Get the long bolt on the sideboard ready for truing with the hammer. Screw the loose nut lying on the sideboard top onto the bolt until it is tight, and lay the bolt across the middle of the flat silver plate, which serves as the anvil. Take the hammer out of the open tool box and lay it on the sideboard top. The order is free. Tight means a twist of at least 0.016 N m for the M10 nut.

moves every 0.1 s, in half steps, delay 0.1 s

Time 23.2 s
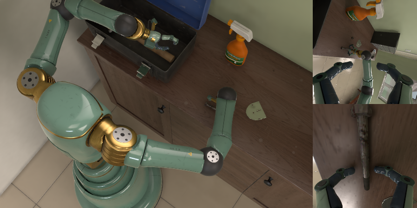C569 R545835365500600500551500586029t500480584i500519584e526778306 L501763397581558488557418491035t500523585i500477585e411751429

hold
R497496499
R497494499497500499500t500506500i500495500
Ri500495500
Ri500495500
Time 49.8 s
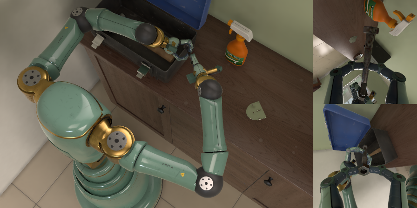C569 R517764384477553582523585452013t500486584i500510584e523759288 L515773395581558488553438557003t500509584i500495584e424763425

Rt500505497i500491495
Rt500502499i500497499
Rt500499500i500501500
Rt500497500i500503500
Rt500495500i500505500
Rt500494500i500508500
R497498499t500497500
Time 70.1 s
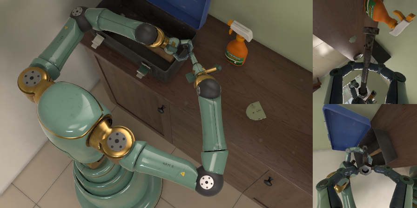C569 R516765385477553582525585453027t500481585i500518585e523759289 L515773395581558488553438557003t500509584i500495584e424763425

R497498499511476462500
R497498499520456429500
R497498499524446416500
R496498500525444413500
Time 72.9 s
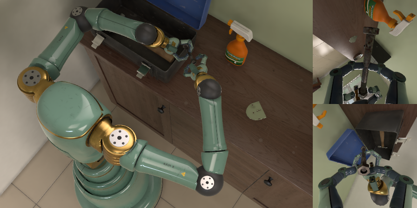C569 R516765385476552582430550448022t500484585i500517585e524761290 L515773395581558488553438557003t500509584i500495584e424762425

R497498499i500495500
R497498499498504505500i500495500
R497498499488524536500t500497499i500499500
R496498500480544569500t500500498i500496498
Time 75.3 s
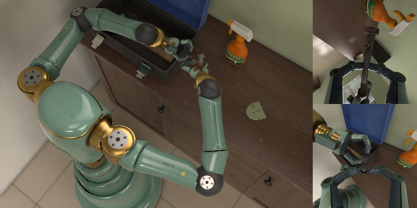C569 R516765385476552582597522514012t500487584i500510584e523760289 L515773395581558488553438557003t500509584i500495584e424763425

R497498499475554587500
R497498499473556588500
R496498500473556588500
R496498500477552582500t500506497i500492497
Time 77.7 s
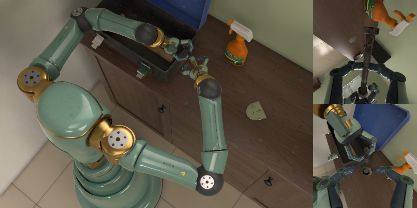C569 R516765385476552582583467545026t500481585i500518585e524760289 L515773395581558488553438557003t500509584i500495584e424763425

R496498500526444410500
R496498500524444411500
R497498499524442411500
R497498499524442411500
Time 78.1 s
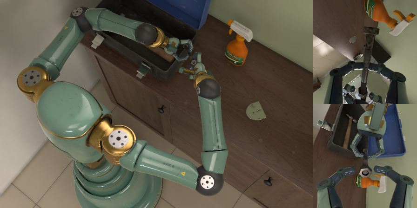C569 R516765385477553582519420557026t500481585i500518585e524761290 L515773395581558488553438557003t500509584i500495584e424763425

R497498499526444410500
R496498500527444412500
R496498500524444411500e502496504
R497498499524444411500
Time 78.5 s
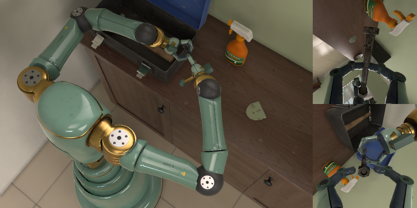C569 R516765385476552582444424532026t500481585i500518585e524761290 L515773395581558488553438557003t500509584i500495584e424763425

R497498499524442411500
R497500499524442411500
R497498499526444410500
R496498500527444412500
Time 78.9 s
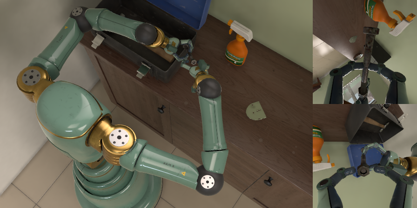C569 R516765385476553582404476488026t500481585i500518585e524761290 L515773395581558488553438557003t500509584i500495584e424763425

R496498500524444411500
R497498499524444411500
R497498499523446418500t500507500i500495500
R497498499516466448500
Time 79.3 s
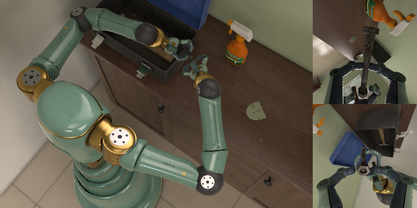C569 R516765385477553582424542451026t500481585i500518585e524762290 L515773395581558488553438557003t500509584i500495584e424763425

Ri500495500
Ri500495500
R496498500498504505500t500498500i500495500
R496498500488524536500t500498499i500499499
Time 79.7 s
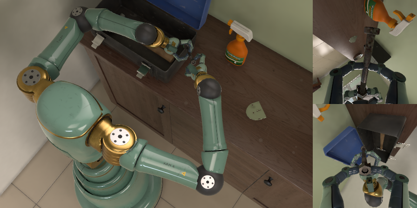C569 R516765385476552582436555446015t500487585i500513585e524762290 L515773395581558488553437557003t500509584i500495584e424763425

R497498499480546569500t500502497i500496497
R497498499476556584500t500506496i500493495
R497498499476556589500i500492495
R497498499476556589500t500507498i500490496
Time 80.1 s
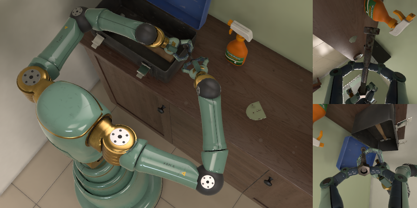C569 R516765385477553582405506469013t500487583i500511584e524762290 L515773395581558488553438557003t500509584i500495584e424763425

R497498499475556587500
R496498500473556588500t500507497
R496500500474558590500i500490494e503494501
R497500499476558589500
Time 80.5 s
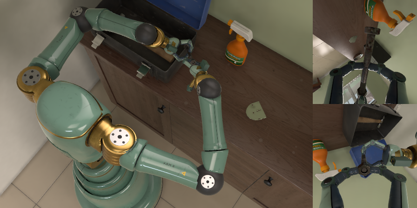C569 R516765385476553582420442514012t500488584i500511584e524762290 L515773395581558488553438557003t500509584i500495584e424763425

R497498499475556587500
R496498500475556587500
R496498500476558589500
R497498499476558589500 Lt500486489i500521479
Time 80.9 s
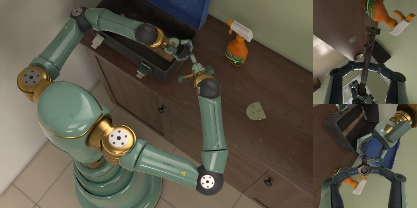C569 R516765386477552582485415550012t500488584i500510584e524761290 L515773395581558488553437557003t500509584i500495584e424763425

R497498499474556590500
R497498499474556590500
R496498500475556587500
R496498500475556587500
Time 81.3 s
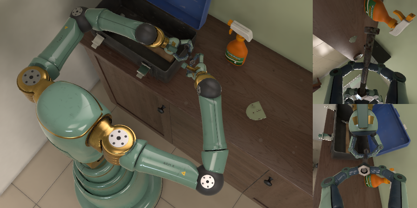C569 R516765386476553582560442555012t500487584i500510584e524760290 L515773395581558488553437557003t500509584i500495584e424763425

R496498500475558587500
R497498499475558587500
R497498499476556589500
R497498499476556589500
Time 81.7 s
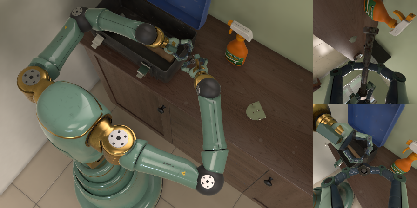C569 R516765386477553582597504525012t500487584i500510583e524760290 L515773395581558488553438557003t500509584i500495584e424763425

R497498499474558590500
R495498498473558588500
R496498500475556587500e501492502 Le503500501
R497498499476556589500
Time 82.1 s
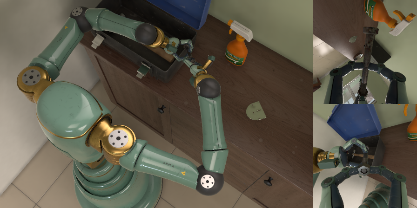C569 R516765386476553582573565479012t500487584i500510583e524760290 L515773395581558488553438557003t500509584i500495584e424763425

R497498499477554582500t500505497i500493497
R497498499484534552500t500502499i500497499
Rt500499500i500501500
R496498500499502503500t500497500i500503500
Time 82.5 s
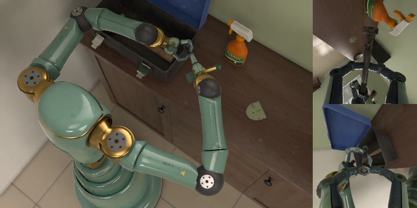C569 R516765386476553582525585453013t500487584i500511584e524759289 L515773395581558488553438557003t500509584i500495584e424762425

Rt500495500i500504499
Rt500494501i500507500
R497498499t500497500i500505501
hold
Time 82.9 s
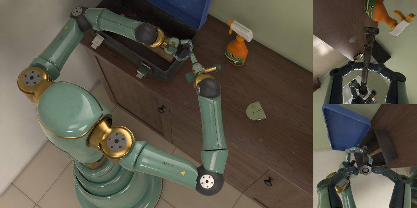C569 R516765386477553582525585453024t500481585i500516584e524759289 L515773395581558488553438557003t500509584i500495584e424763425

hold
R497498499512476464500
R497498499521452426500
R496498500525444413500
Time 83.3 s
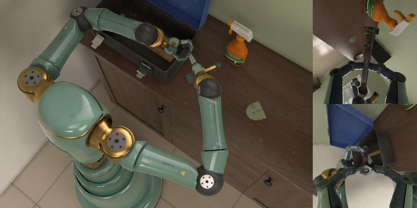C569 R516765386476552582546580462026t500481584i500518585e523759289 L515773395581558488553438557003t500509584i500495584e424762425

R496500500525444413500
R497498499525444413500
R497498499524444411500
R496498500526444410500
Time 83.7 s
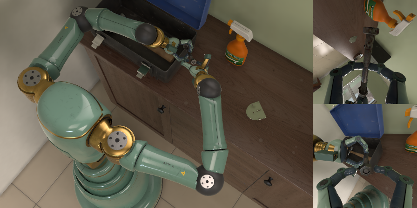C569 R516765386476553582593535504026t500481584i500518585e524760290 L515773395581558488553438557003t500509584i500495584e424762425

R496498500527442412500
R497498499525442413500
R497498499524444411500
R496498500526444410500
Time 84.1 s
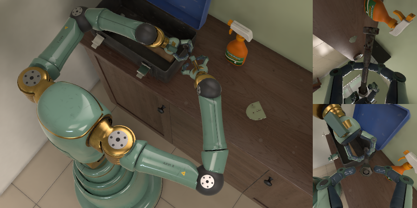C569 R516765386476553582583468545026t500481584i500518585e524760290 L515773395581558488553438557003t500509584i500495584e424762425

R496498500525444413500
R497498499525444413500
R497498499524444411500e503498501
R497498499524444411500
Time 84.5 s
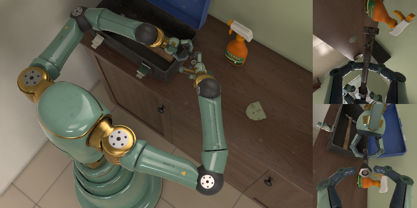C569 R516765386476552582522421557026t500481584i500518585e524761290 L515773395581558488553438557003t500509584i500495584e424762425

R497498499524442411500
R497500499525442413500
R496498500527444412500
R496498500526444410500
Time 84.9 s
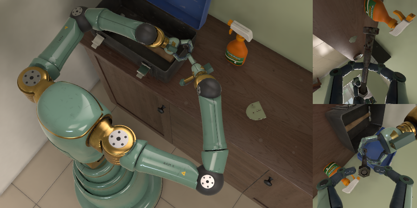C569 R516765386476552582446423534026t500481584i500518585e524761290 L515773395581558488553438557003t500509584i500495584e424762425

R497498499524444411500
R497498499525444413500
R497498499525444413500
R496498500524444411500
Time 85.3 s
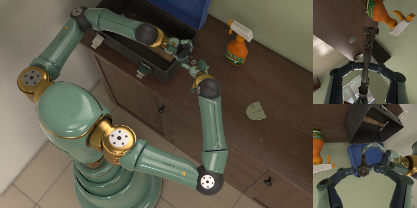C569 R516765386476552582404473490026t500481584i500518585e524761290 L515773395581558488553438557003t500509584i500495584e424762425

R496498500526444410500e503496501
R497498499526444410500
R497498499523448418500t500506500i500495500
R497498499514466449500
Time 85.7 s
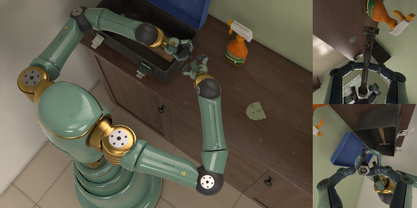C569 R516765386477552582422540452026t500481584i500518585e524761290 L515773395581558488553438557003t500509584i500495584e424762425

R497498499t500505500i500495500
Ri500495500
R496498500498504505500t500502500i500495500
R496498500490524536500t500498500i500499500
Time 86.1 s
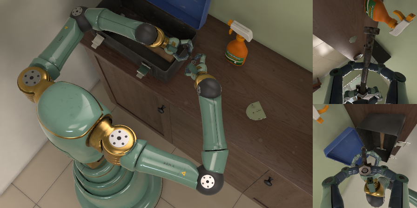C569 R516765386476552582433552447015t500487585i500513585e524761290 L515773395581558488553438557003t500509584i500495584e424762425

R496498500480546569500t500500498i500496497
R497498499476554584500t500504497i500492495
R497500499475556587500t500506496i500491494
R497500499475556587500i500492496
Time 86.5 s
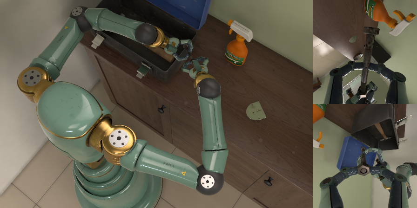C569 R516765386476552582405503470013t500486584i500510584e524761290 L515773395581558488553438557003t500509584i500495584e424762425

R497498499475556587500t500507497i500491496
R497498499476556589500
R496498500476556589500t500507497i500490495
R496498500475556587500
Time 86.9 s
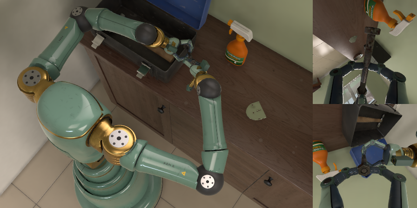C569 R516765386476552582421440515012t500487583i500510584e524761290 L515773395581558488553437557003t500509584i500495584e424762425

R496498500475556587500
R497498499475556587500
R497498499475556587500
R497498499475556587500
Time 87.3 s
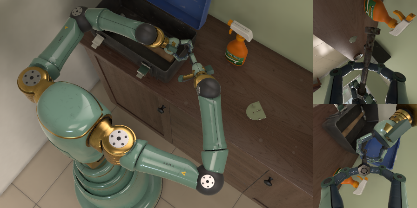C569 R516765386476552582486415551012t500487584i500510584e524761290 L515773395581558488553437557003t500509584i500495584e424762425

R496498500475556587500
R496498500476556589500e501494502
R496498497476556589500
R496498497475556587500
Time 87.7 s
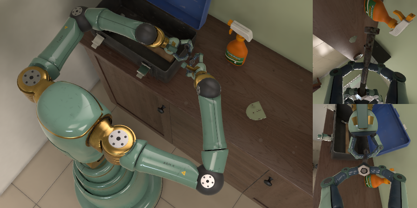C569 R516765386476552582560442554012t500487584i500510584e524760290 L515773395581558488553437557003t500509584i500495584e424762425

R497500499473556588500
R496498500475556587500
R496498500475556587500
R497498499475556587500
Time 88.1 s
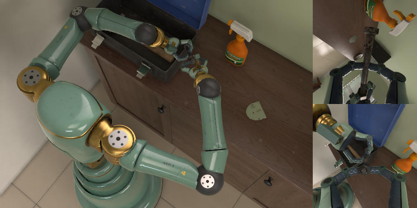C569 R516765386476552582597505525012t500487584i500510584e524760290 L515773395581558488553438557003t500509584i500495584e424762425

R497498499475556587500
R497498499476556589500
R496498500476556589500
R496498500475556587500
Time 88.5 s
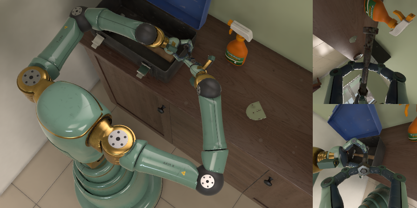C569 R516765386476552582573565480012t500487584i500510584e524760290 L515773395581558488553438557003t500509584i500495584e424762425

R496498500476552580500t500506497i500493497
R497498499484534552500t500502499i500497499
Rt500499500i500501500
R497498499499502503500t500497500i500503500
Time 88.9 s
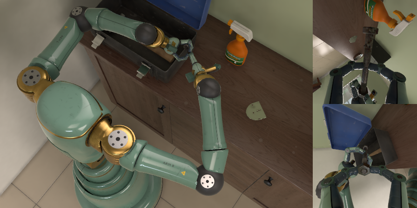C569 R516765386476552582526585454013t500487584i500511584e524760290 L515773395581558488553438557003t500509584i500495584e424762425

Rt500495500i500504500
Rt500494500i500507500
Rt500497500
hold
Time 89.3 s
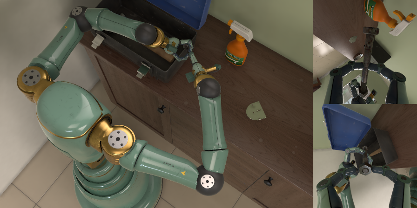C569 R516765386476552582526585453024t500481584i500516584e524760290 L515773395581558488553438557003t500509584i500495584e424762425

Ri500501500
R496498500502496495500
R496498500510476464500
R497498499520456431500
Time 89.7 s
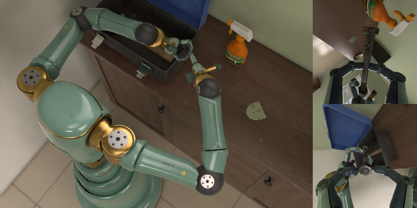C569 R516765386476552582532584456027t500481584i500518584e524760290 L515773395581558488553438557003t500509584i500495584e424762425

R497498499524446416500
R497498499525444413500
R496498500527444412500
R496498500527444412500
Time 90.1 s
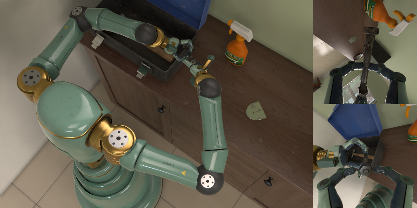C569 R516765386476552582586550493026t500481584i500518584e524760290 L515773395581558488553438557003t500509584i500495584e424762425

R497498499524444411500
R497498499525444413500
R497498499525444413500
R497498499525444413500
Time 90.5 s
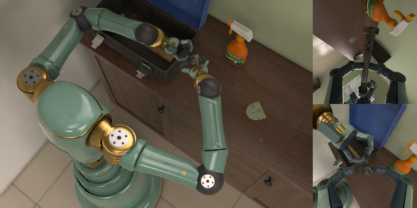C569 R516765386476552582592485537026t500481584i500518584e524761290 L515773395581558488553438557003t500509584i500495584e424762425

R496498500525444413500
R496498500527444412500
R497498499527444412500
R497498499525444413500e503494501
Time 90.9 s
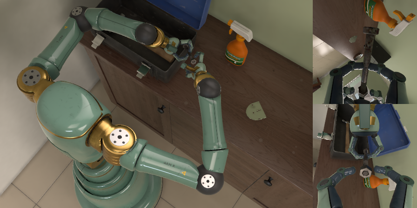C569 R516765386476552582541429557026t500481584i500518584e524762290 L515773395581558488553438557003t500509584i500495584e424762425

R497498499525444413500
R497498499525444413500
R497500499525446413500
R497498499527444412500
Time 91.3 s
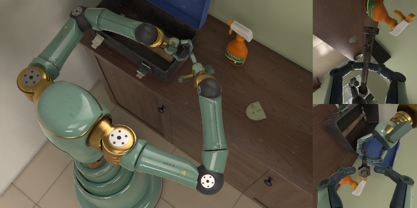C569 R516765386476552582465417543026t500481584i500518584e524761290 L515773395581558488553438557003t500509584i500495584e424762425

R496498500526444410500
R496498500524444411500
R497498499525444413500
R497498499525444413500
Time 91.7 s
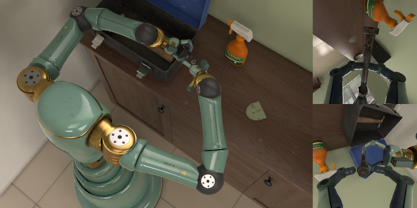C569 R516765386476553582410456502026t500481584i500518584e524762291 L515773395581558488553438557003t500509584i500495584e424762425

R496498500527444412500
R496498500527444412500
R497498499525444413500
R497498499523448418500t500505500i500495500
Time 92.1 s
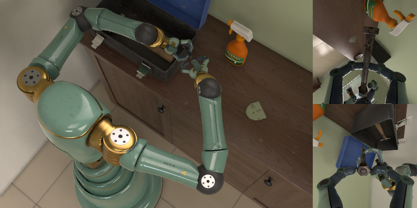C569 R516765386476552582411522460026t500481584i500518584e524763291 L515773395581558488553438557003t500509584i500495584e424762425

R496498500516468448500
Rt500505500
Ri500495500
R497498499498504505500t500502500i500495500
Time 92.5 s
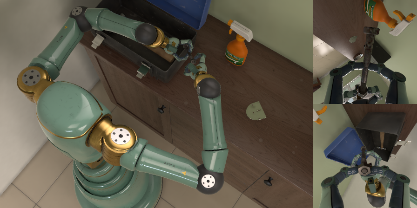C569 R516765386476552582432551447017t500486585i500514584e524763291 L515773395581558488553438557003t500509584i500495584e424762425

R497498499488524536500t500499500
R497498499480544569500t500500499i500498499
R497498499476554584500t500503497i500495496
R497500499475556587500t500507496i500491495
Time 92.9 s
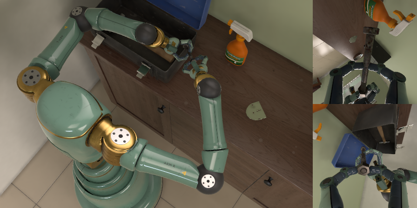C569 R516765386476552582409517462015t500485584i500511585e524763291 L515773395581558488553438557003t500509584i500495584e424762425

R496498500475556587500i500491495
R496498500475556587500t500507497i500490495
R497498499475554587500t500507497
R497498499475554587500
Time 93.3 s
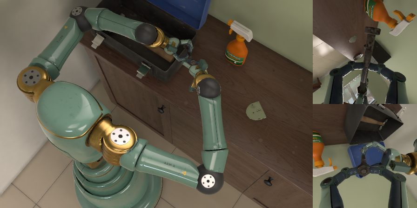C569 R516765386476552582412452505012t500487584i500510584e524763291 L515773395581558488553437557003t500509584i500495584e424762425

R497498499475556587500e502490499
R496498500475556587500
R496498497475556587500
R496498497475554587500
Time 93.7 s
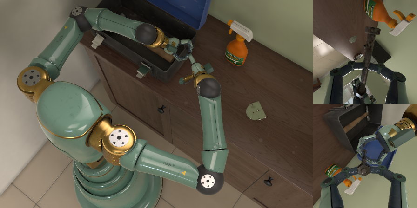C569 R516765386476552582469416544012t500487584i500510584e524761290 L515773395581558488553437557003t500509584i500495584e424762425

R497498499475554587500
R497498499473556588500
R496498500472556586500
R496498500474556585500
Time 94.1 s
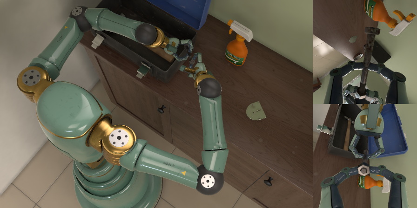C569 R516765386476552582545432557012t500487584i500510584e524761290 L515773395581558488553437557003t500509584i500495584e424762425

R497498499475556587500
R497498499475556587500
R497498499475556587500
R496498500475556587500
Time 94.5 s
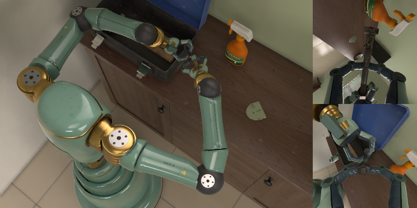C569 R516765386476552582593489535012t500487584i500510584e524761290 L515773395581558488553438557003t500509584i500495584e424762425

R495498498475556587500
R496498497475554587500
R497498499475554587500
R497498499475556587500
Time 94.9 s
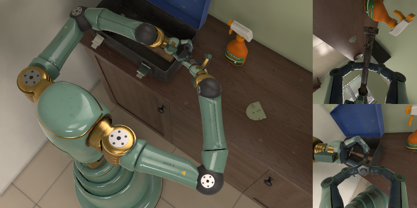C569 R516765386475552582584553491012t500487584i500510584e524761290 L515773395581558488553438557003t500509584i500495584e424762425

R496498500475556587500
R496498500476552580500t500506497i500493497
R497498499484532550500t500502499i500497499
R497498499493512519500t500499500i500501500
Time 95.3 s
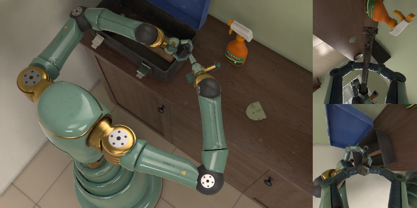C569 R516765386476552582530584455012t500487585i500510584e524761290 L515773395581558488553438557003t500509584i500495584e424762425

Rt500497500i500503500
Rt500495500i500504500
Rt500494500i500507500
Rt500497499
